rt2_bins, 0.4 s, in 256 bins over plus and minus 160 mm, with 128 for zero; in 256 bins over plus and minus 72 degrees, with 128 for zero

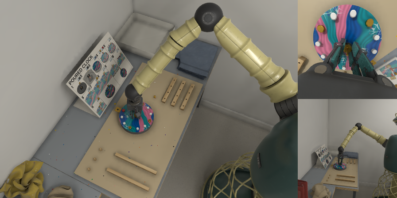R 776 -276 68, 0 0 -100, 100 8 0, 21. Base. Camera 616 369 1336, 7 -51 -86, -99 -11 -1

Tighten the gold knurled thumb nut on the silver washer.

0 128 128 127 128 128 38 225 128 128 128
